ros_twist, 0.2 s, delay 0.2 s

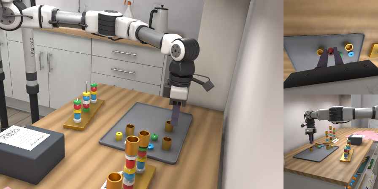R 887 99 72, 1 1 -100, 39 -92 -1, 20. Base. Camera 1141 -587 436, -45 81 -37, 85 52 9

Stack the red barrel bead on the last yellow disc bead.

twist: {linear: {x: -0.217, y: -0.030, z: 0.073}, angular: {x: 0.00, y: 0.00, z: 0.00}}
gripper: {position: 0.016}
cmd_vel: {linear: {x: 0.000, y: 0.000}, angular: {z: 0.00}}
